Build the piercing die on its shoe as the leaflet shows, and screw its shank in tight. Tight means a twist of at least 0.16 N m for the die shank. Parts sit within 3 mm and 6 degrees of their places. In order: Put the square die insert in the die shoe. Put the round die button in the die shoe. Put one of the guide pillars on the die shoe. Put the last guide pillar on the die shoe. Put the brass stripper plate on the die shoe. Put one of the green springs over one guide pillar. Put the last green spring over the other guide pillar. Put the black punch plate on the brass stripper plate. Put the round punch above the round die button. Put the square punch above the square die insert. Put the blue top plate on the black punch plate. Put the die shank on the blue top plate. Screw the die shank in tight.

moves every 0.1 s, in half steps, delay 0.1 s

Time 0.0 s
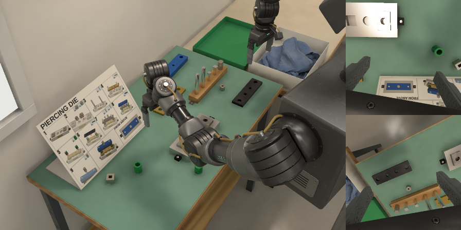C544 R584741580500600500427500432110e642661575 L484764520500600500427500432110e520733456

hold
B500500497
B500500487
B500500474
R504500500 L504498502 B500500461
R508500502 B500500449
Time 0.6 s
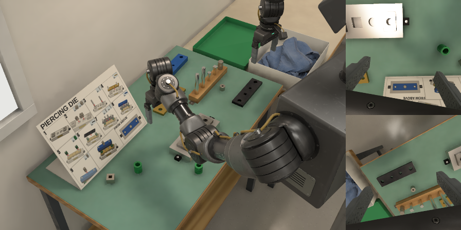C544 R593741581500600500423500437110e651661573 L490764527500600500423500437110e523733461

L505498503 B500500438
L504500502 B500500431
L502500501 B500500425
B500500422
R501498498 B500500418
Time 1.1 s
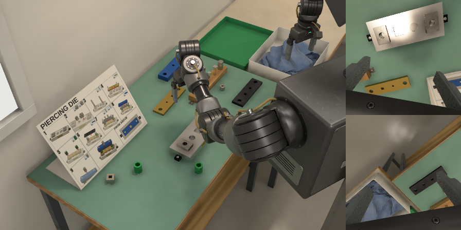C544 R633741581500600500409500458110e687661559 L520764555500600500409500458110e535733482

B500500419
L503498499 B500500424
B500500428
B500500435
L496500498 B500500444
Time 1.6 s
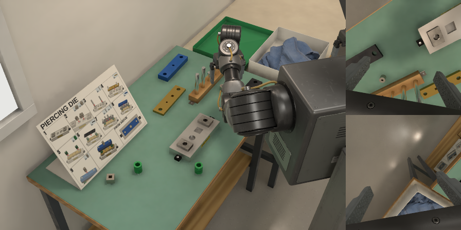C544 R675741570500600500401500483110e721661534 L559764574500600500401500483110e553733501

R496500500 B500500455
B500500467
R495500502 L496500500 B500500480
B501500492
L494500499 B508500499
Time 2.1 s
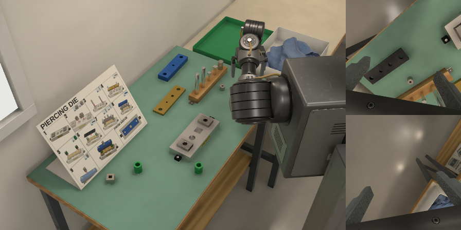C544 R690741562500600500400500494110e732661522 L575764579500600500400500494110e562733507

L494502499 B519500501
R497502505 B532500501
B543500501
B552500501
B559500501
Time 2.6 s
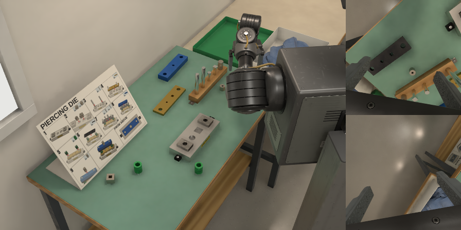C544 R688741580500600500400500494110e730661539 L572764596500600500400500494110e560733524

B563500500
B564500500
B563500500
B560500501
B554500501
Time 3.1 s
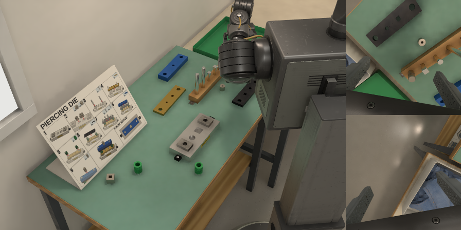C544 R686741612500600500400500494110e728661571 L570764628500600500400500494110e558733556

B544500500
L500496496 B534500500
B522500500
B509500501
B502500505
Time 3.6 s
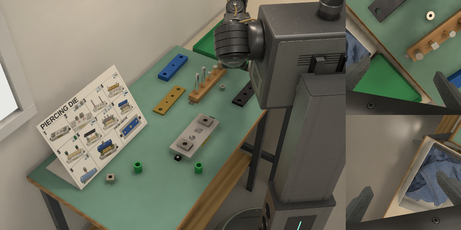C544 R685742629500600499400500494110e727661587 L569765645500600499400500494110e557733571

B500500513
B499500523
R496500504 B499500534
L494504504 B500500543
B500500552
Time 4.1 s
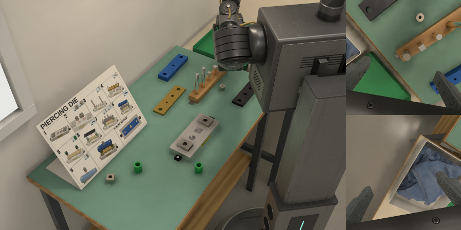C544 R672741634500600500401500485110e717661597 L555764640500600500401500485110e550733566

R496498500 L495500497 B500500560
B500500566
L497498496 B500500571
R498500499 B500500577
B500500582
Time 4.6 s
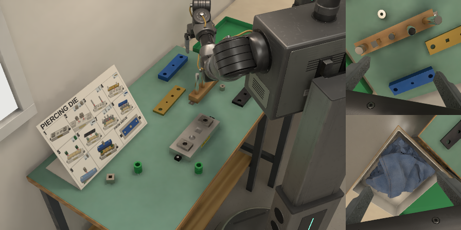C544 R635741645500600500408500461110e688661620 L520764622500600500408500461110e533733550

R496500498 B500500584
B500500585
B500500586
B500500585
B500500584
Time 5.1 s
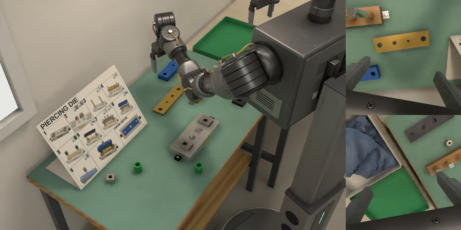C544 R586741646500600500424500435110e644661638 L484764589500600500424500435110e518733524

B500500579
B500500574
B500500570
B500500563
B500500555
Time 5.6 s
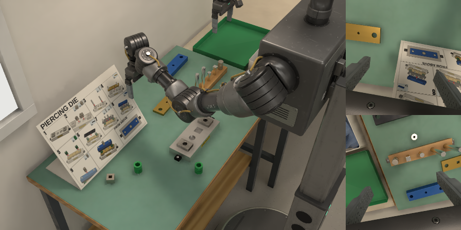C544 R546741635500600500443500418110e604661643 L462764554500600500443500418110e512733499

R504500502 B500500547
B500500539
R504500502 L503500504 B500500529
B500500519
R504500502 B500500509
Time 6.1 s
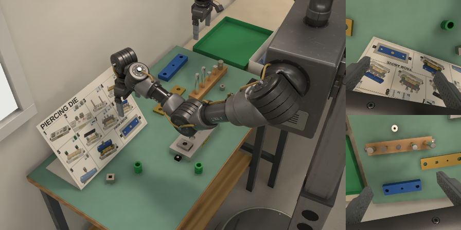C544 R528741625500600500454500411110e584661641 L455764535500600500454500411110e511733487

L501498503
hold
R502500501
hold
hold
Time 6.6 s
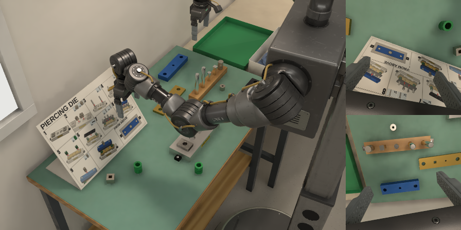C544 R528741626500600500454500411110e584661641 L455764535500600500454500411110e511733487

hold
R500506500 L500506500
R500518500e500518500 L500518500e500518500
R500534500e500536500 L500534500e500536500
R500550500e500550500 L500550500e500550500
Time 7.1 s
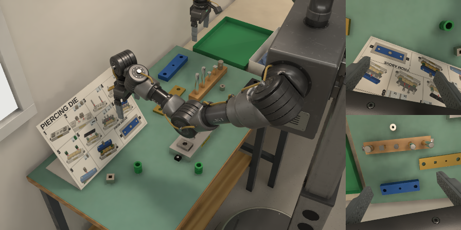C544 R528745626500600500454500411110e584664641 L455768535500600500454500411110e511736487

R500558500e500554500 L500560500e501552498
R500556500e500552500 L500556500e501550498
R501552498e500552500 L501552498e501550498
R500546500e500548500 L500544500e500546500
R501546498e500546500 L501544498e500546500
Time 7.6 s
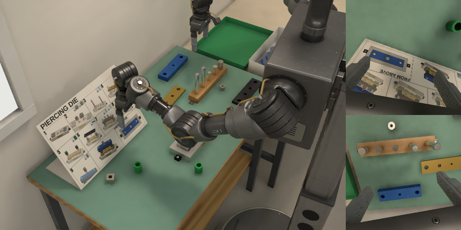C544 R528758626500600500454500411110e584677641 L455780535500600500454500411110e511748487

R500544500e500544500 L500544500e500546500
R500546500e500546500 L500546500e500548500
R500548500e500548500 L500550500e500548500
R500542500e500544500 L500542500e499546502
R500530500e500536500 L500530500e498540504
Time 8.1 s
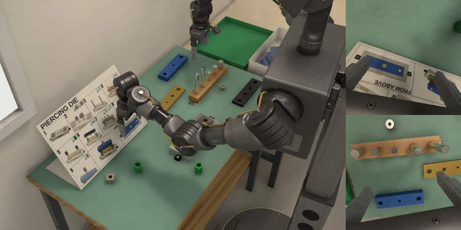C544 R528769626500600500454500411110e584687641 L455791535500600500454500411110e511759487

hold
hold
R501498498
hold
L501502498
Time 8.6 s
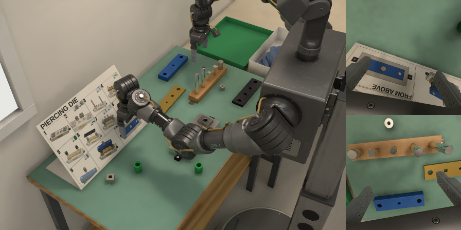C544 R528770625500600500454500411110e584690641 L455793535500600500454500411110e511762487

L500502500500500500460
L497502492503500504460
L495500479504498511460
L488498461508498520460
L482498446511496528466
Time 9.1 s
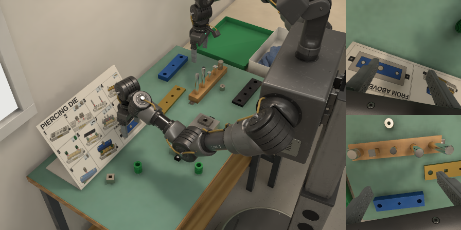C544 R528770626500600500454500411110e584690641 L454793531494600502455499411070e513766484

L478498436513496533500
L475498429513494536500
L474498427515494537500
L474498427514494538500
L476496428514494538500
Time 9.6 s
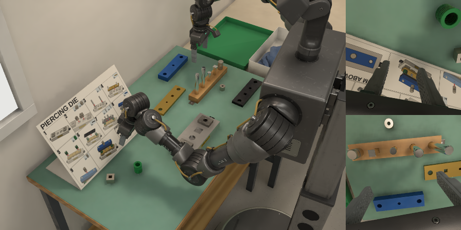C544 R528770626500600500454500411110e584690641 L448792515465593513460498409048e519779465

L474494431514494538500
L472494430513494538500
L474494427512494539500
L475494425512494539500
L478492427514494538500
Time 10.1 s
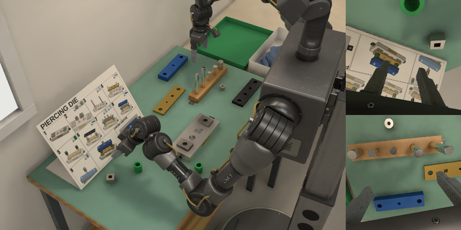C544 R528770626500600500454500411110e584690641 L442791498437575519465495406048e522785437

L478492431513496536500
L482494437512498530500
L485498454508504520500e469442386
L491500478503512504500e519502476
L496504496497520492500e548546546
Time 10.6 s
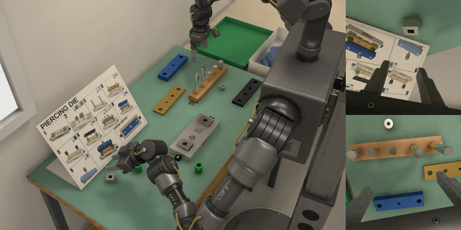C544 R528770625500600500454500411110e584690641 L437789486424560526465496406048e515774405

L498508499494522486500e541554583
L499510502492522485500e507532584
L499512502491524482500e471504577
L498512504487528480500e438478558
L499510506487532478500e411448521
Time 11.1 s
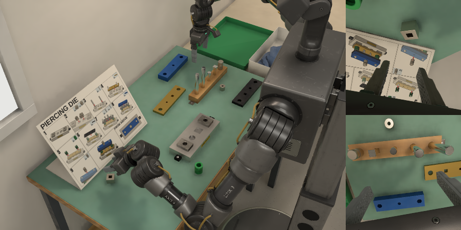C544 R528770625500600500454500411110e584690641 L437791486438570535447496415048e516780422

L499508506484534479500e394418474
L501508503482534478500e392398448
L501510498480534477500e403396452
L501510498479534479500e416400467
L498508499480534481500e426406483
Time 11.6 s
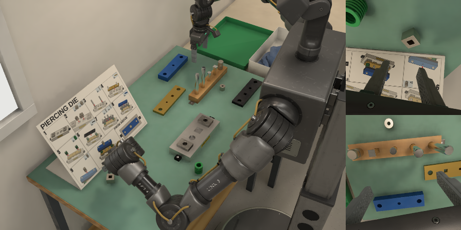C544 R528770625500600500454500411110e584690641 L437794487461584538426497433048e494759415

L500508500479532483500e434410494
L501506498479532483500e439414506
L501506498479532485500e445416517
L499506497479532485500e452422525
L497506496478532487500e454424533
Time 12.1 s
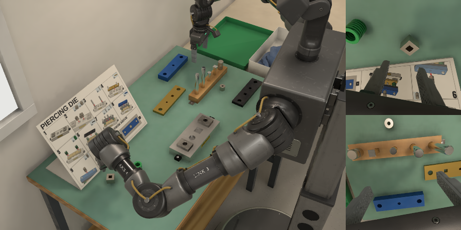C544 R528770625500600500454500411110e584690641 L437795487482594530411497455048e480740416

L497504496477532488500e459426542
L497504496476532490500e463430548
L499502497476532490500e468432556
L500504496475532492500e472440560
L496504496474532494500e477446564
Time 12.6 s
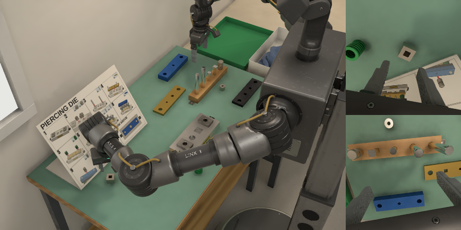C544 R528770626500600500454500411110e584690641 L437797487496599514402499481048e472723427

L496510496476528495500e485458562
L496514496481524497500e488468555
L497524496487516498500e496480540
L499536497491510500500e500494527
L499534497e500502518
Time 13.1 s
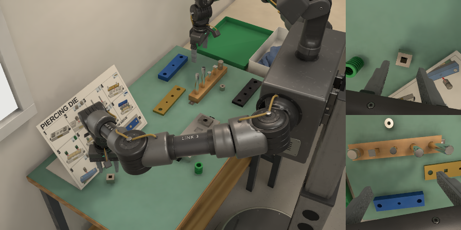C544 R528770626500600500454500411110e584690641 L436801486500600500400500498048e470717439

hold
hold
L502500501
L502500501
L500502500
L500516500e501502503
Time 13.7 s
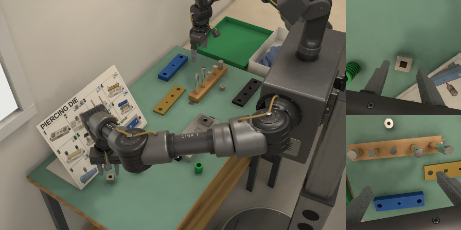C544 R528770625500600500454500411110e584690641 L436804486500600500400500499048e470717440

L501532498e500504504
L501538498e501510507
L499534497e503514508
L500520500
hold
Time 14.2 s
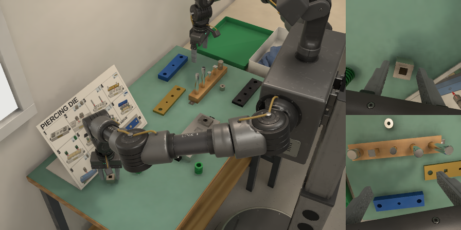C544 R528770626500600500454500411110e584690641 L436811485500600499400500499048e470719442

hold
hold
L500500500
L500500500500498500471
hold
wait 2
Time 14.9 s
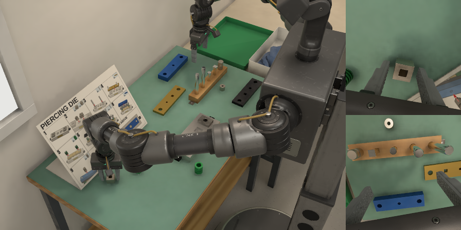C544 R528770626500600500454500411110e584690641 L436811485500600500400500498040e470719442

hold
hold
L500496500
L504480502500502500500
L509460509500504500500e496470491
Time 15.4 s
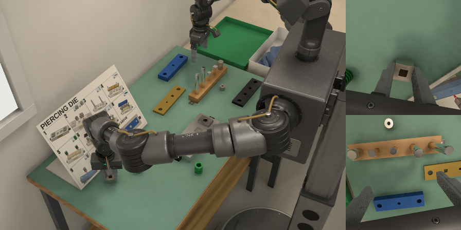C544 R528770626500600500454500411110e584690641 L436810485500600499400500498029e470719441

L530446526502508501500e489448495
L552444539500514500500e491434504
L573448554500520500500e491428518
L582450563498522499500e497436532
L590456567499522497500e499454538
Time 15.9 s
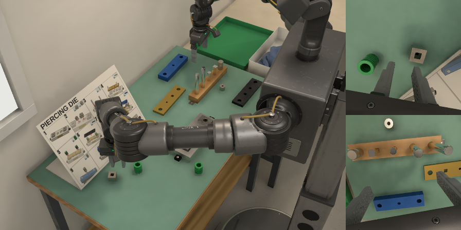C544 R528771625500600500454500411110e584690641 L448798495499600500401499510019e468705443

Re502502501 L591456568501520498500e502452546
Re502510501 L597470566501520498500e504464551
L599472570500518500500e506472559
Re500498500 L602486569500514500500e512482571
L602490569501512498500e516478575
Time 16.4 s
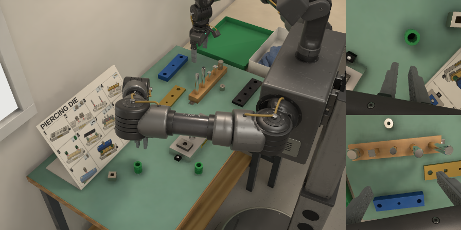C544 R528771625500600500454500411110e584691641 L471791511499600500403499525019e469697456

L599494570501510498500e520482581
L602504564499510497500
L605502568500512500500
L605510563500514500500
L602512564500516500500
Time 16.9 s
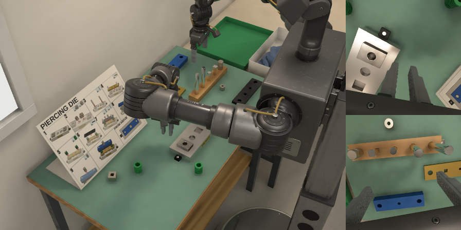C544 R528770625500600500454500411110e584690641 L496791527500600500406500534019e475697476

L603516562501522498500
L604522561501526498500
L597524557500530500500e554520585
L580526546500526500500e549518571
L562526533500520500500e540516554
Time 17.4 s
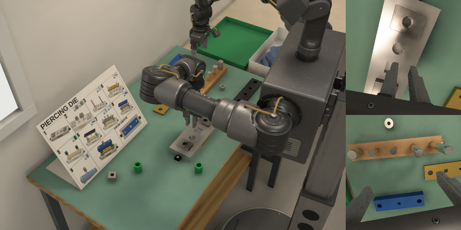C544 R528771626500600500454500411110e584691641 L519796541500600500415500553019e487702496

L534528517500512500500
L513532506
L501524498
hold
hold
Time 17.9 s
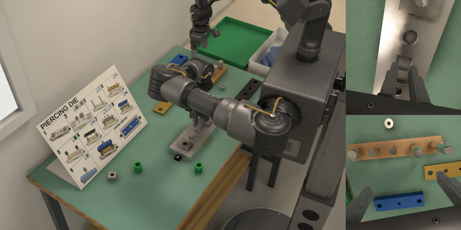C544 R528770625500600500454500411110e584690641 L523802543500600499418500557019e491706500

hold
L484496492502496501529
L463492480500492500500
L434486463500488500500
L417482452501484498500
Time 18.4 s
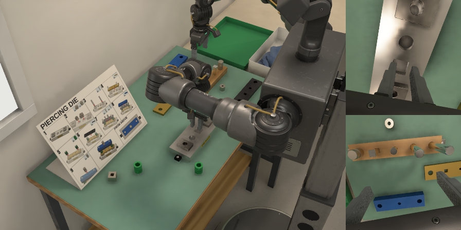C544 R528770626500600500454500411110e584690641 L517801540500600500416500553038e487705495

L401482442500482500500
L398484440500480500500e451480415
L399486439500480500500e456478418
L402488436500478500500e461480416
L405494435500478500500
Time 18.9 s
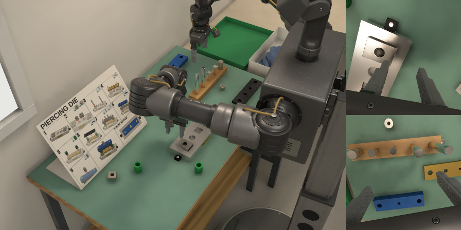C544 R528770626500600500454500411110e584690641 L494797526500600500408500539048e475700475

L402498431500478500500
L401502430500480500500
L401498429500480500500
L401498430500478500500
L399500430499478502500e487492436
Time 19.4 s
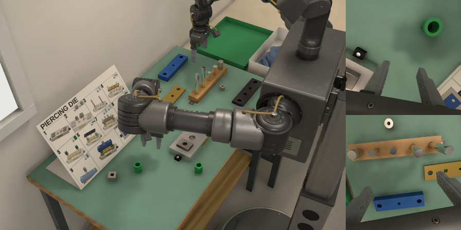C544 R528770626500600500454500411110e584690641 L470797509500600500403500522048e469699455

L400506432499480502500e491494446
L398508431499482502500
L399514434500484500500
L401518438500484500500
L418522448500488500500
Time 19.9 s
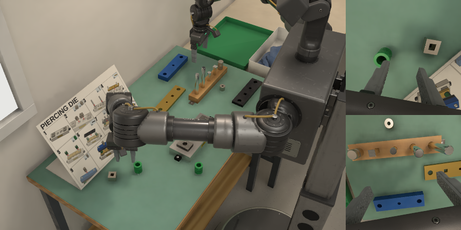C544 R528770625500600500454500411110e584691641 L446799494500600500400500508048e468700445

L436520462502492501500
L462524477501496503500
L483528489
L497524496
hold
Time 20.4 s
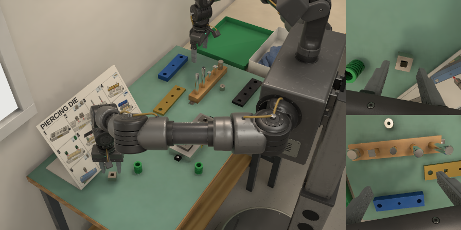C544 R528770626500600500454500411110e584691641 L437805488500600500400500504048e468705444

hold
hold
L500510500500498500500
L498522499
L500532500
L502528501
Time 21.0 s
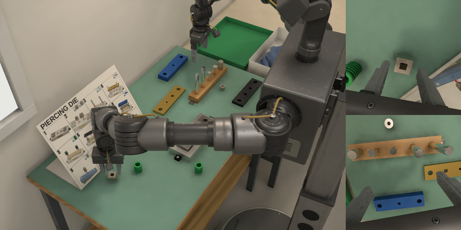C544 R528770626500600500454500411110e584691641 L437808488500600500400500503048e468707445

L502516501
L502506501
hold
L500500500
hold
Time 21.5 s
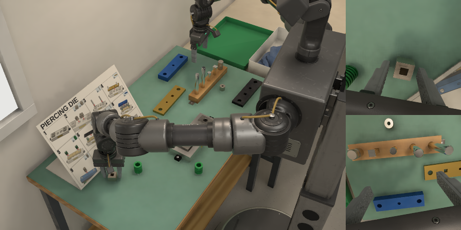C544 R528770626500600500454500411110e584691641 L437811488500600500400500503048e469709446

L500500500500500500471
hold
hold
hold
hold
hold
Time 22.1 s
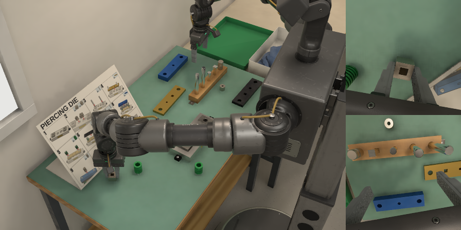C544 R528770626500600500454500411110e584691641 L437811488500600500400500503029e469709446

L500490500e498486504
L500472500
L500458500
L501456498
L500464500
L500480500
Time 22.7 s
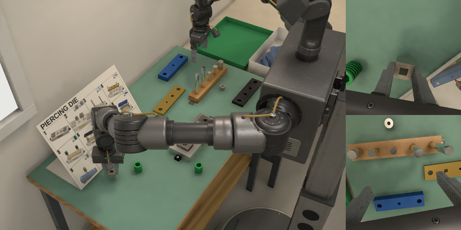C544 R528770626500600500454500411110e584690641 L437804489500600500400500503029e468703444

hold
hold
L515494510
L536486522
L562474542
